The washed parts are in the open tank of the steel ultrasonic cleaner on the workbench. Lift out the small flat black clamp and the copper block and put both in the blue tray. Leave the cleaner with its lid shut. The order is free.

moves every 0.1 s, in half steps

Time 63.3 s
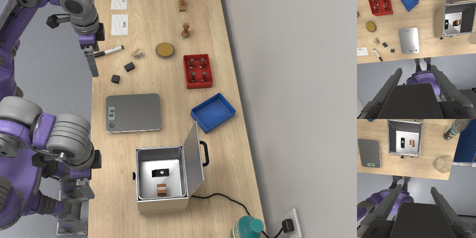C562 R454717321500600500508500400080e371705331 L448711407500600500509500400080e377709417

L500500500500500500472
L506508490
L518518474500500496500
L531530456500500494500
L541538443500500494500
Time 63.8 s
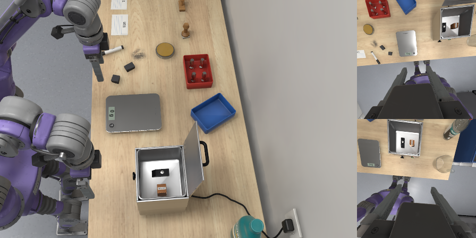C562 R454717321500600500508500400080e371705331 L452716400503600500509500400052e374708416

L549546431500500492500
L555550423500500492500
L557552419500502492500
L557552417500502492500
L557552417500500492500
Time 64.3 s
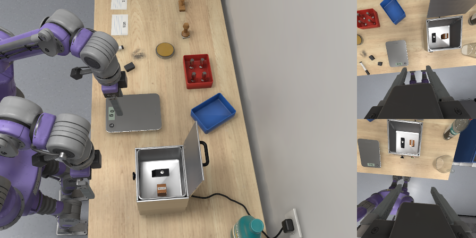C562 R454717321500600500508500400080e371705331 L467729379510600501509500400052e377709412

L559550417498500492500
L559550417498500492500
L559552417500500492500
L557552417500500492500
L557554419498502492500
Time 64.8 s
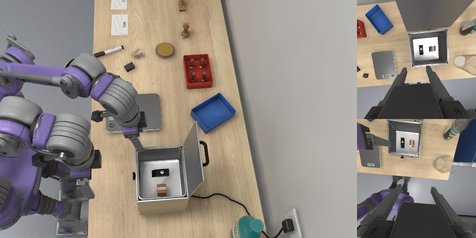C562 R454717321500600500508500400080e371705331 L483743357516599501509500400052e388715403

L557558421500502494500
L555562423500500494500
L551566431500500494500
L545572441
L535578456500500498500
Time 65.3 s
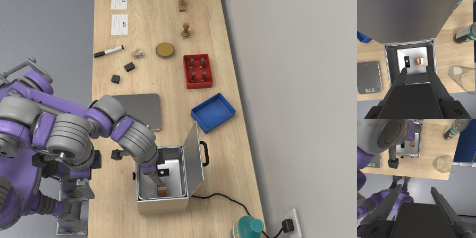C562 R454717321500600500508500400080e371705331 L496761339520598502508500400052e400727391

L522580472500500498500
L510574486
L502564496
L500550500
L500538500
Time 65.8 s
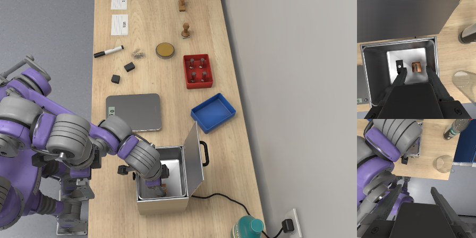C562 R454717321500600500508500400080e371705331 L498778336521598502508500400052e398725392

L500524500
hold
hold
L498502500
L498520502
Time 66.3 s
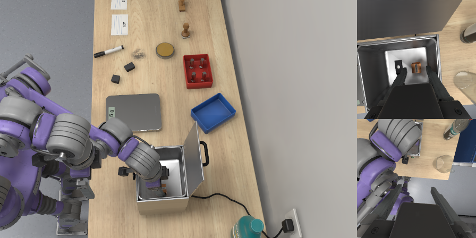C562 R454717321500600500508500400080e371705331 L498780337521598502508500400052e398725392

L498536502500498500500
L500544502
L500544500
L500536500
L500526500
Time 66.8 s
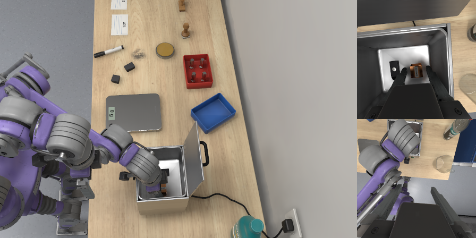C562 R454717321500600500508500400080e371705331 L498791337521598502509500400052e398724393

L500514500
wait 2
L500500500500500500460
L500500500500500500460
L500500500500500500460
L500500500500500500460
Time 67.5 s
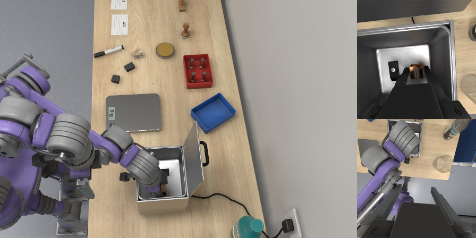C562 R454717321500600500508500400080e371705331 L498792337521598502509500400035e398724393

L500500500500500500465
hold
hold
hold
L500478500
L500454502
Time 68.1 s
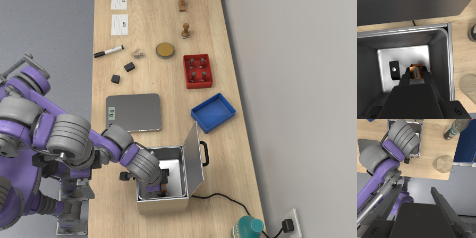C562 R454717321500600500508500400080e371705331 L498790337521598502509500400029e398724393

L502432508
L504420518
L510420538500500498500
L513426558
L519436576500498496500
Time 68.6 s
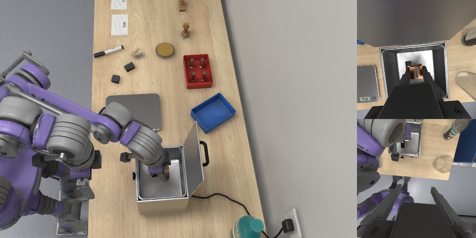C562 R454717321500600500508500400080e371705331 L500770346522598502509500400029e398724395

L521446590
L525460598
L529474602500500498500
L535494602500498496500
L539510599
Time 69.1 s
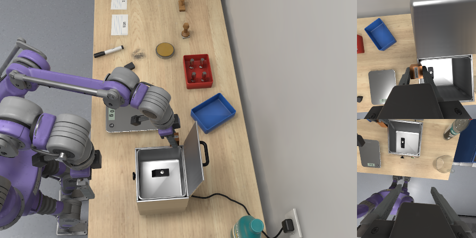C562 R454717321500600500508500400080e371705331 L508764373524597502511499401029e397720404

L545524595502498498500
L551534589502498496500
L555542585
L555546583500498498500
L555550583
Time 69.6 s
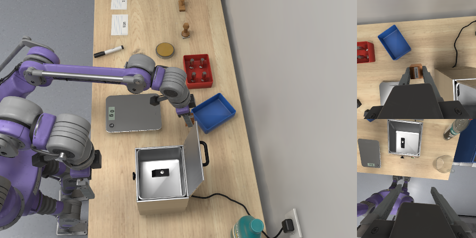C562 R454717321500600500508500400080e371705331 L520773394526597502512499401029e403724411

L555552579500498498500
L555552577
L553552573500498500500
L549552565500498502500
L541552553
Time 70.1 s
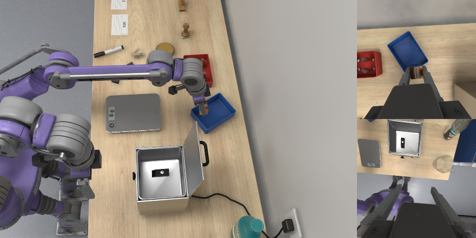C562 R454717321500600500508500400080e371705331 L536789415526597503513499401029e415736417

L532548536502500504500
L524544526502498506500
L514536512
L504528504500500500500
L498514500
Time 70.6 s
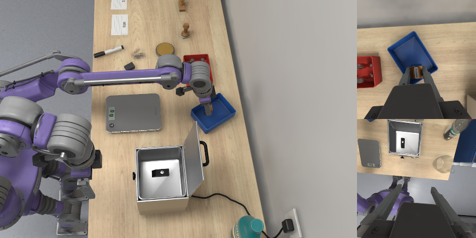C562 R454717321500600500508500400080e371705331 L540800420523597503514500401029e423747419

hold
hold
hold
L498522500
L498544498
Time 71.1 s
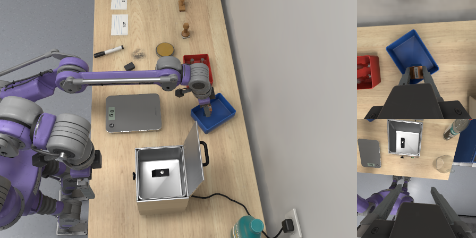C562 R454717321500600500508500400080e371705331 L540803420523597503514500401029e422745419

L498552498
L498548500
L498536500
L500522500
L500510500
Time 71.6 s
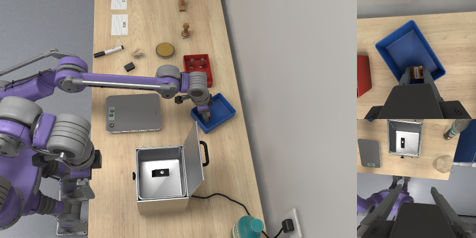C562 R454717321500600500508500400080e371705331 L540813420523597503514500401029e421745419

hold
hold
hold
L500500500500500500516
hold
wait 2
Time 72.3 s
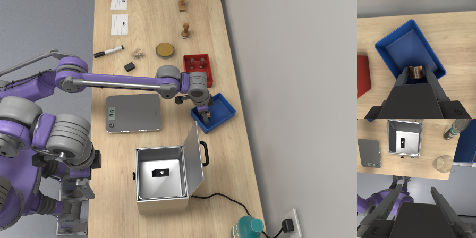C562 R454717321500600500508500400080e371705331 L540813420523597503514500401045e421745419

hold
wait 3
L500476500
L498452498
L494432492
L488420484
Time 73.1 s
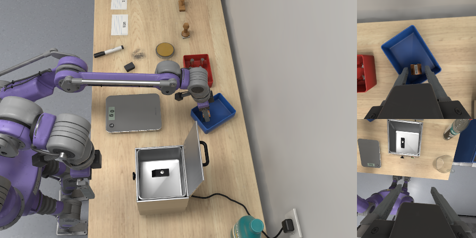C562 R454717321500600500508500400080e371705331 L539805419523597503514500401045e421744418

L476414470500502498500
L463416454500502496500
L453422439500502496500
L447430431500502496500
L443438425500502496500
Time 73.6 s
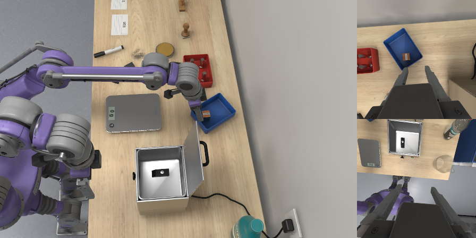C562 R454717321500600500508500400080e371705331 L529784406526597503512500401045e410731414

L441442423500502496500
L441446421
L439450419500502498500
L441454415500502498500
L443456413500502498500
